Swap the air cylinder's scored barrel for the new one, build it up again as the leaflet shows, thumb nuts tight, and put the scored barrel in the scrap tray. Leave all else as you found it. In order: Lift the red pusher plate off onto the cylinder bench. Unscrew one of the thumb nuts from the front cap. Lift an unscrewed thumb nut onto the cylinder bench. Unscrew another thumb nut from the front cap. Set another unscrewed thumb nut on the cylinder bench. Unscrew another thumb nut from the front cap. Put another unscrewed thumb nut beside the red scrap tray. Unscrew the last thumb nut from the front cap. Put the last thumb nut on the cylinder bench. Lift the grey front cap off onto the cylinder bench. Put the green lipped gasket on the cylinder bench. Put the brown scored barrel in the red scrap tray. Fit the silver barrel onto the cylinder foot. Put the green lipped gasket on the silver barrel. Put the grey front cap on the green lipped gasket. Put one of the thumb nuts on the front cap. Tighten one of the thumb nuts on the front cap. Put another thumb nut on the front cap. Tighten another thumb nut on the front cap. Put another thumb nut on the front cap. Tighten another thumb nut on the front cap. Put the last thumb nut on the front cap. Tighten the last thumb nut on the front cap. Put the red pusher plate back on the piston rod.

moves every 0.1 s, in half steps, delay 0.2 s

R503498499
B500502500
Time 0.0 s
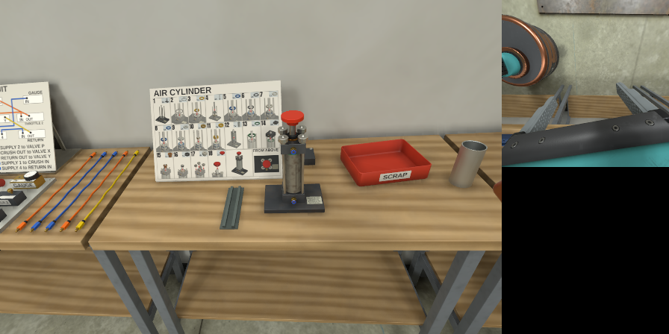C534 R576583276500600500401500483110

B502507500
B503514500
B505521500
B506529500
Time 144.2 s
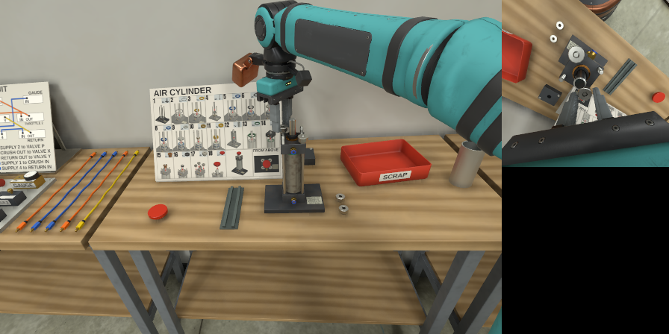C534 R512581411500600499414499449028

R504496498501598498497
R501498498500512500500
R499496497500426500472
R497498498500376500500
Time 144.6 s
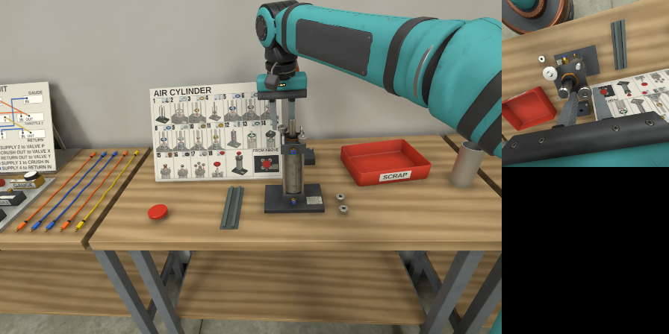C534 R513581411500600500401500517025

R497496498500356500500
R498496496500352500500
R498494496500350500500
R499494495502350501500
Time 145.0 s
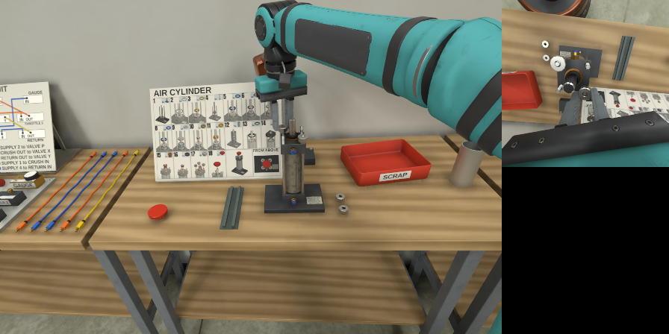C534 R512581411500600500410500455022

R499494495500352500500
R500494493499352502500
R501494494499376502500
R501496494499420502500
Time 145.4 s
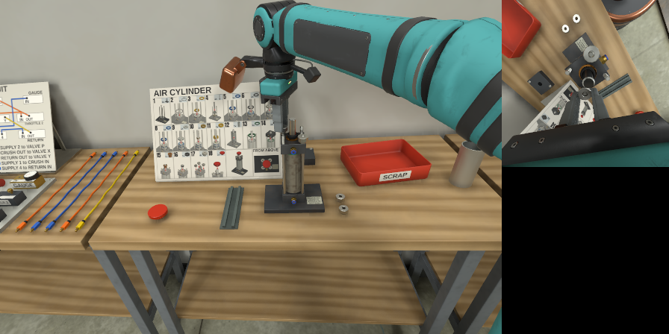C534 R512581410500600500473500404022

R502496497
R501496498500488500500
hold
hold
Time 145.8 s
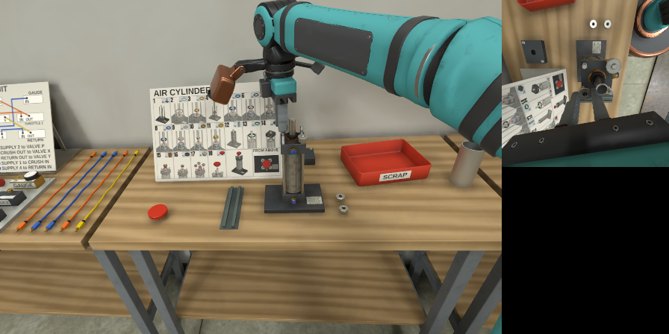C534 R512581410500600500517500402022

R501476498
R501454498
R504436498500506500500
R507432497500512500500
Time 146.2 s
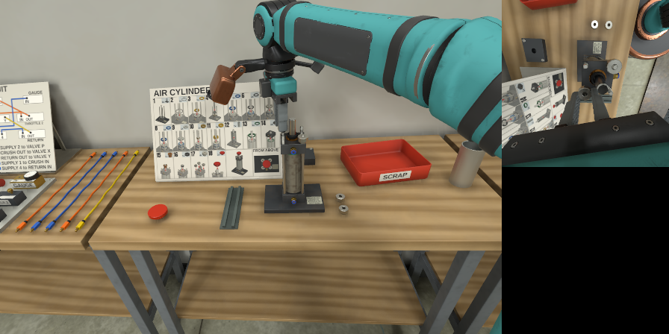C534 R512579410500600500518500402022

R514440499500518500500
R523454500500524500500
R537470501500528500500
R550484502500534500500
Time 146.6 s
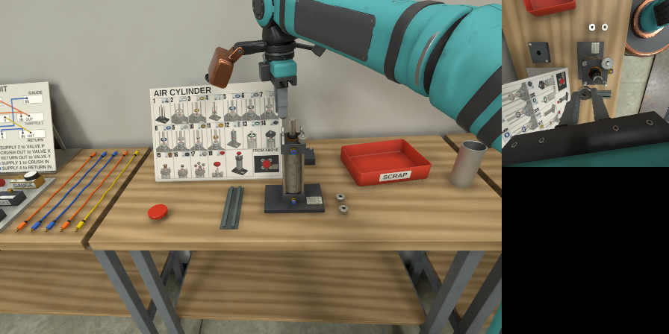C534 R513569410500600500512500401022

R563498503500540500500
R572512503500546500500
R574526504501550498500
R574536504501550498500
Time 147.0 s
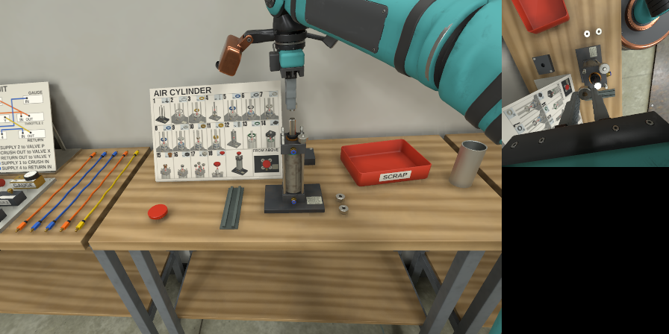C534 R520567410499600499492499400022

R570544504501550498500
R566548502500550500500
R562552502500552500500
R557558501501552498500
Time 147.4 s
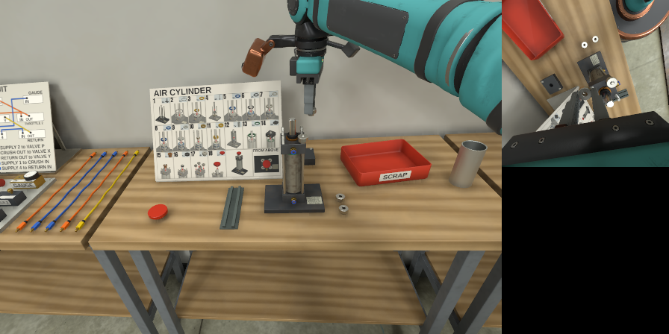C534 R532573411500600500464499407022

R552562503501552498500
R550564502501550498500
R546566501500550500500
R541570501500550500500
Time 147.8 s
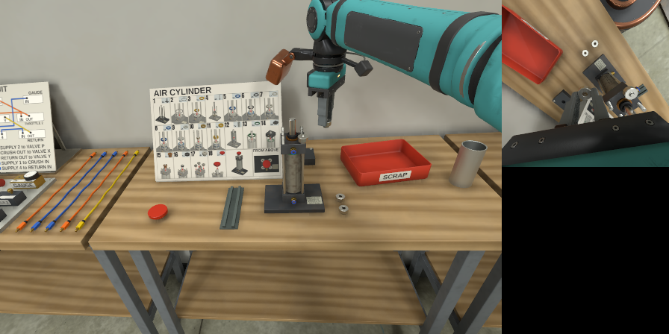C534 R541583412500600500439499421022

R537572501500552500500
R534574502501552498500
R531574500501552498500
R526576499501550498500
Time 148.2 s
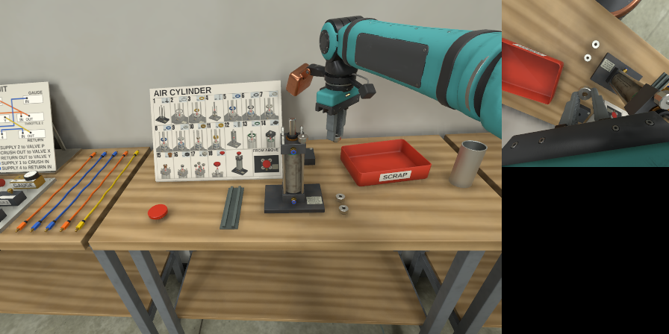C534 R548595412499600499419499441022

R522578499503550499500
R519578500502550501500
R514578499500552500500
R513578498500550500500
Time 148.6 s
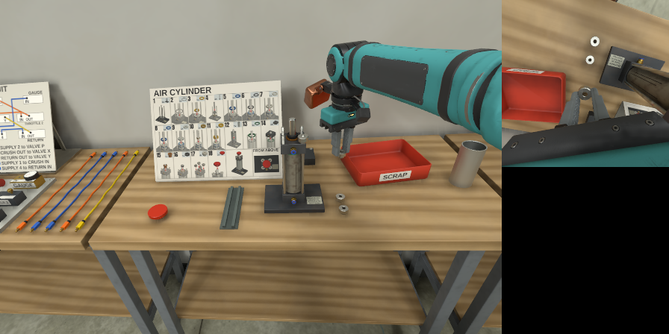C534 R552607413500600500406500467022

R510576499500548500500
R505572499501544498500
R504566498501534498500
R501562498501522498500
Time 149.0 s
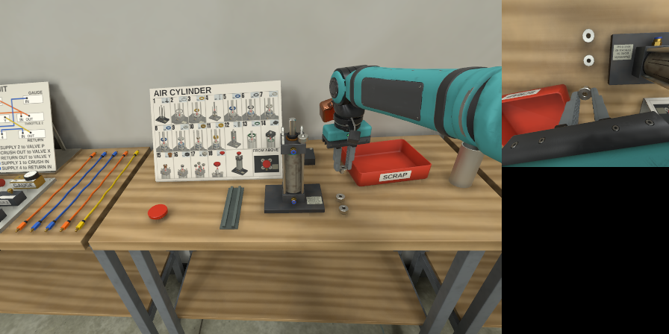C534 R554620413499600500400499494022

R501552498500512500500
R501542498500506500510
R501524498
hold
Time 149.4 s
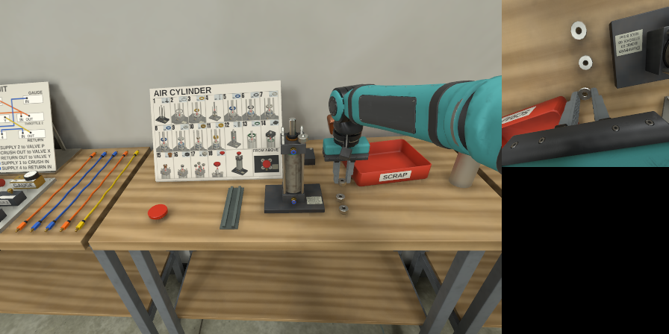C534 R554630413500600500400500507024

hold
hold
hold
R499478497
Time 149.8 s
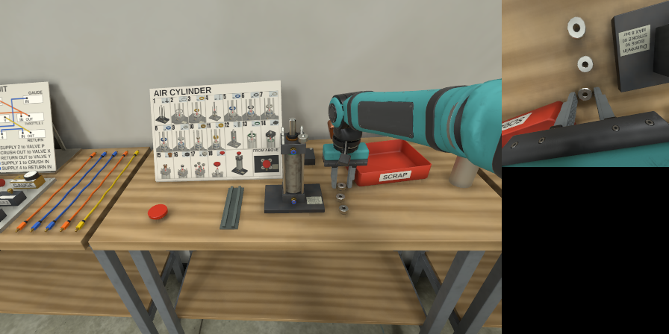C534 R554633413500600500400500508032

R499454497
R499420497
R499398497500498500500
R497378498
R493370496500496500500
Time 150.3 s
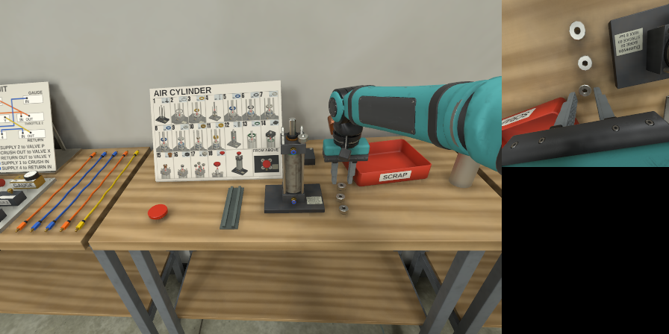C534 R554625413500600500400500508032

R490364494500496500500
R486364489500496500500
R479366485500496500500
R469368482500496500500
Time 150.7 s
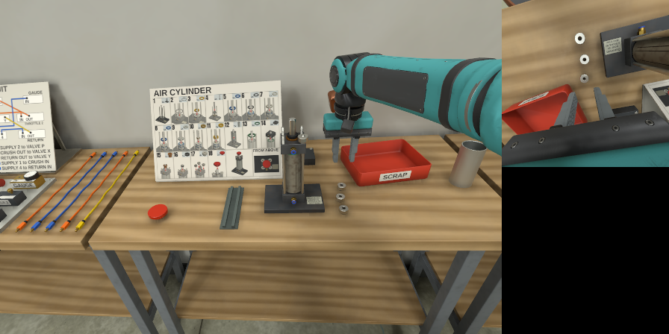C534 R553605412500600500400500506032

R459372476500496500500
R448378469499496502500
R431392459499496502500
R416410453
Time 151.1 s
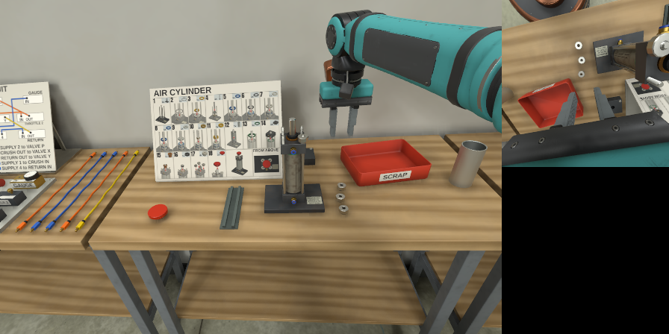C534 R548584410500600500400500504032

R404438446500496500500
R403464445
R413488451
R433502460499498502500
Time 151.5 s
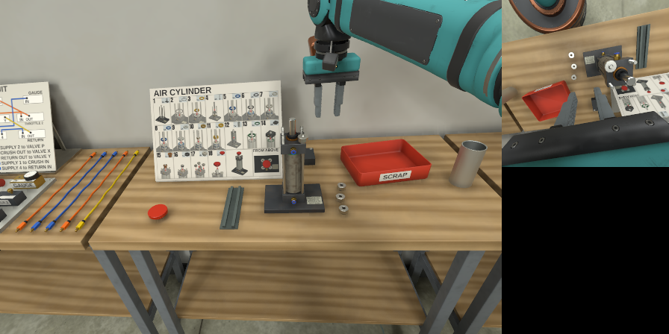C534 R534570403500600500400500502032

R459508476
hold
hold
hold
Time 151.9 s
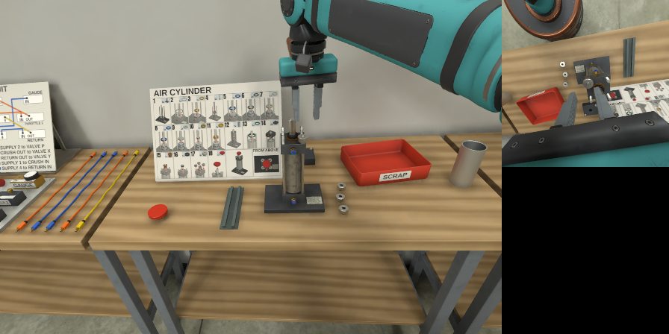C534 R524570397500600500400500501032

hold
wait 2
R499514497
R499532497
R499548497
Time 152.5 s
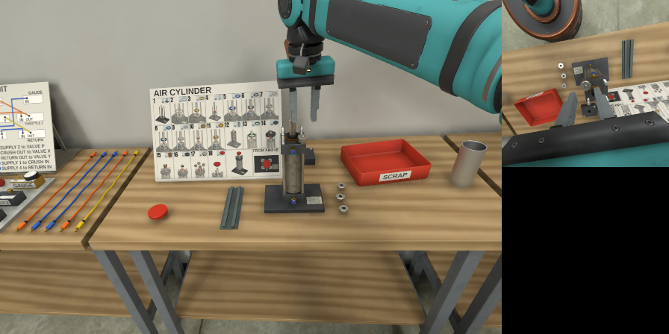C534 R523571397500600500400500501032

R501554498
R501550498
R501540498
R501524498
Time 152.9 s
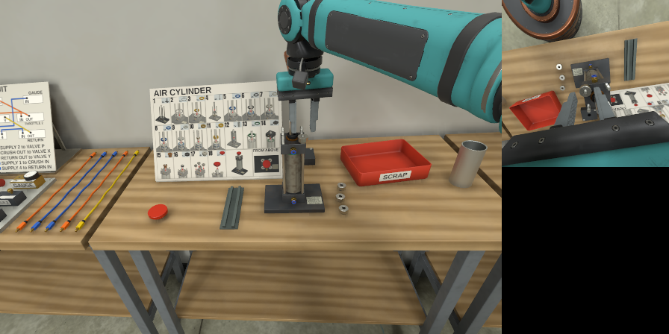C534 R523579397500600500400500501032

hold
hold
R502498497500500500468
hold
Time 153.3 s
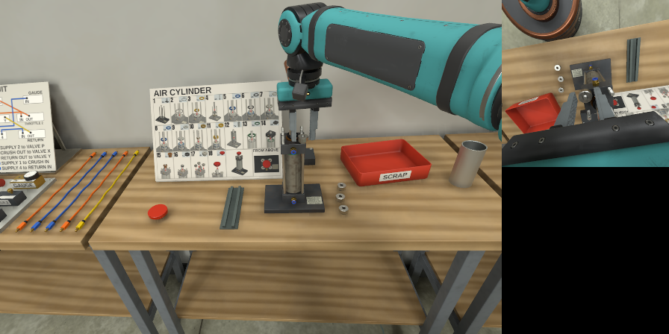C534 R523583397500600500400500501032

hold
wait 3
R501498498500460500500
R501498498500420500500
R503498499500386500500
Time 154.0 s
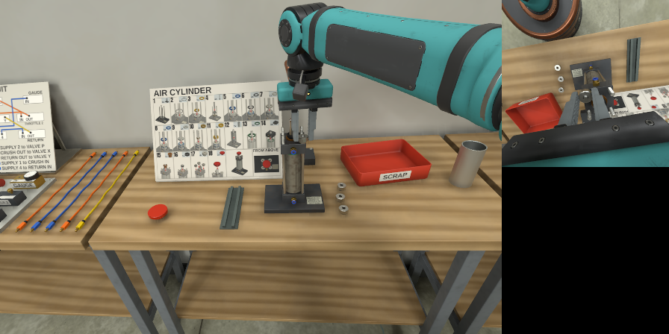C534 R523583397500600500400500500024

R503498499500376500500
R503498499500374500500
R503498499500372500500
R503498499499370502500
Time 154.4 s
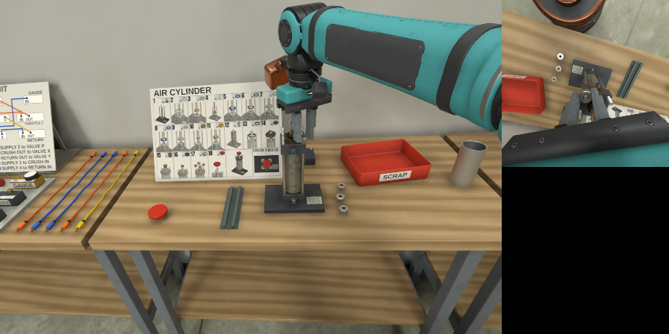C534 R524583397500600500417500445022

R502498501499378502500
R503498499499412502500
R501498498
R501498498500482500500
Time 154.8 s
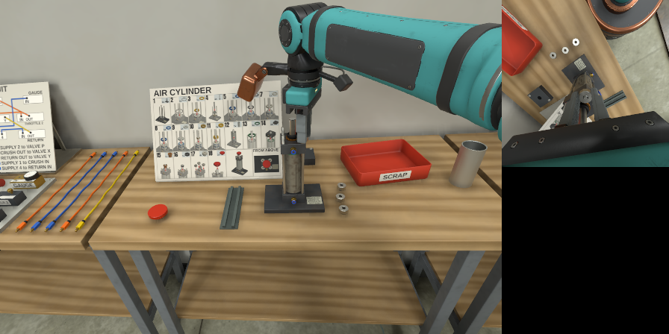C534 R524583397500600500472500404022

hold
hold
hold
R501498498500500500510
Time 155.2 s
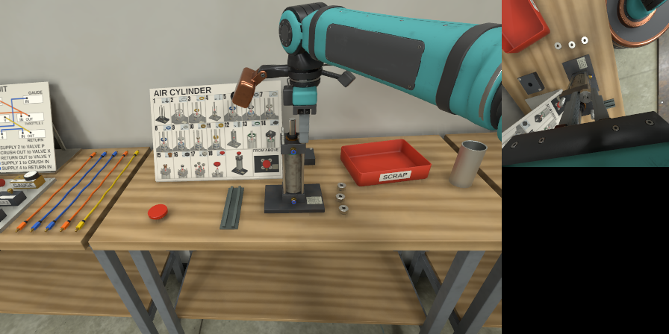C534 R524583397500600500485500401022

R501498498500500500506
hold
hold
R501498498500514500500
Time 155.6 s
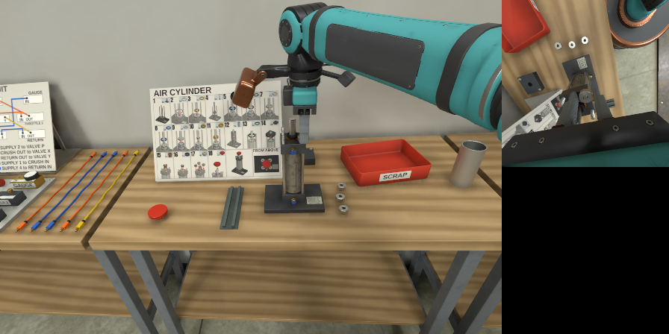C534 R524583397500600500485500401028

R499498497500540500500
R498498499500566500500
R497498498500582500500
R497498498500594500500
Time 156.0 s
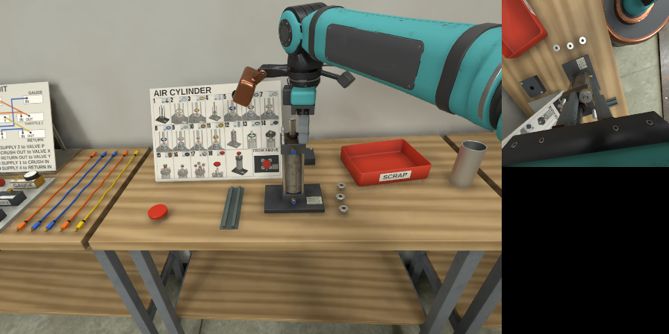C534 R524583397500600500469500405028

R498498499502604501500
R501498498502612501500
R501498498502614501500
R501498498500594500500
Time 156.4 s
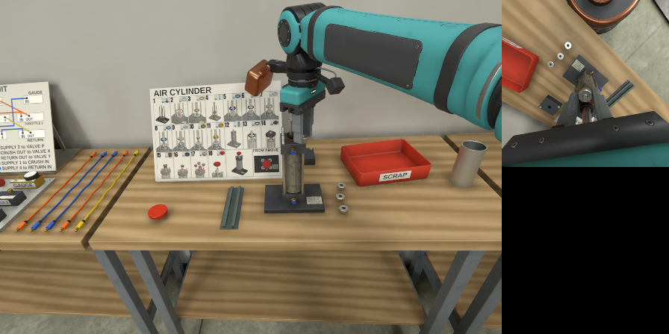C534 R523583397500600500423500436028

R501498498500560500500
hold
hold
R501498498500500500472
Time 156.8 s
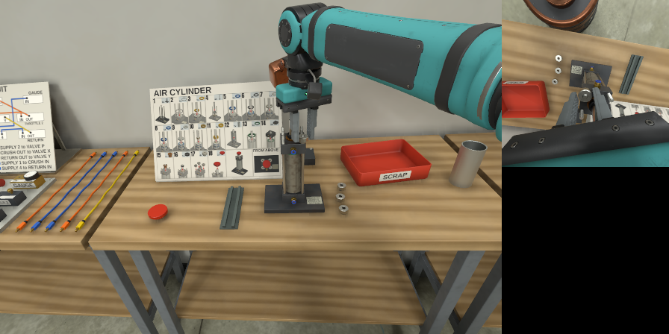C534 R523583398500600500404500472028

hold
hold
R501498498500500500500
hold
hold
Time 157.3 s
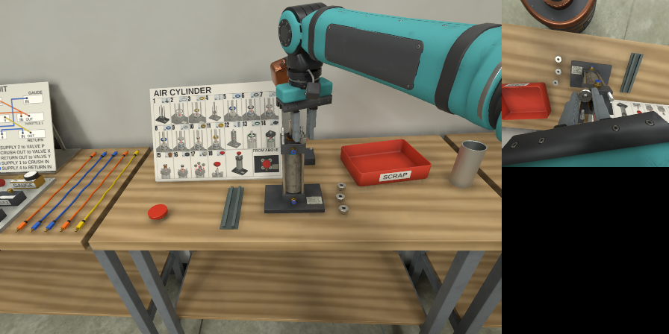C534 R523583397500600500404500473024

R501498498500476500500
R501498498500452500500
R501498498500432500500
R501498498500424500500
R501498498500422500500
R501498498500422500500
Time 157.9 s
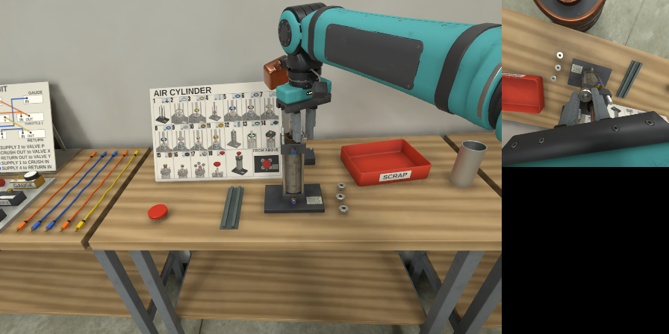C534 R523583397500600500414500449024

R501498498500424500500
R501498498500428500500
R501498498500448500500
R501498498500470500500
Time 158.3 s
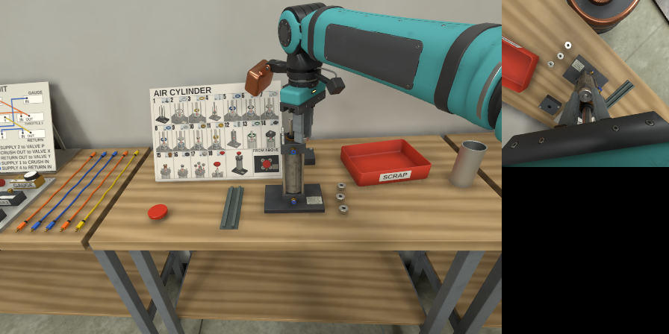C534 R523583397500600500443500418024

hold
hold
hold
hold
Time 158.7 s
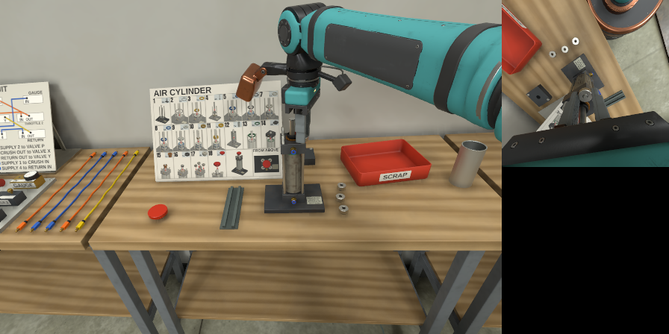C534 R523583397500600499459499409024

R504496498500500500510
R506494494500506500505
R506494494500532500500
R504494493502564501500
R503494495500590500500
